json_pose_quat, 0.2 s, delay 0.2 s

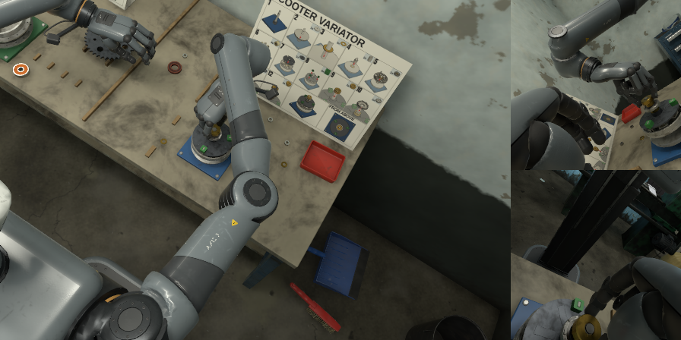R 574 -53 131, 0 0 -100, -97 25 0, 15, tips 16 24 123, 25 66 126, 6 45 63, -14 43 56. L 599 190 185, 16 -51 -84, -25 81 -54, 31, tips 17 -23 123, 26 -70 124, 6 -71 125, -15 -71 121. Base. Camera 103 -277 1106, 41 7 -91, 52 -84 17
{"right": {"position": [0.574, -0.053, 0.131], "rotation": [0.001, -0.612, 0.791, 0.001], "gripper": 0.015, "thumb": [0.016, 0.024, 0.123], "index": [0.025, 0.066, 0.126], "middle": [0.006, 0.045, 0.063], "ring": [-0.014, 0.043, 0.056]}, "left": {"position": [0.599, 0.190, 0.185], "rotation": [0.043, -0.143, 0.949, -0.277], "gripper": 0.031, "thumb": [0.017, -0.023, 0.123], "index": [0.026, -0.070, 0.124], "middle": [0.006, -0.071, 0.125], "ring": [-0.015, -0.071, 0.121]}, "base": [0.000, 0.000, 0.000]}

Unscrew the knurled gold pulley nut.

{"right": {"position": [0.573, -0.054, 0.131], "rotation": [0.001, -0.764, 0.646, -0.001], "gripper": 0.000, "thumb": [0.018, 0.033, 0.122], "index": [0.024, 0.055, 0.122], "ring": [-0.013, 0.043, 0.056]}, "left": {"position": [0.599, 0.190, 0.186], "thumb": [0.017, -0.023, 0.124], "middle": [0.006, -0.070, 0.125]}, "base": [0.000, 0.000, 0.001]}
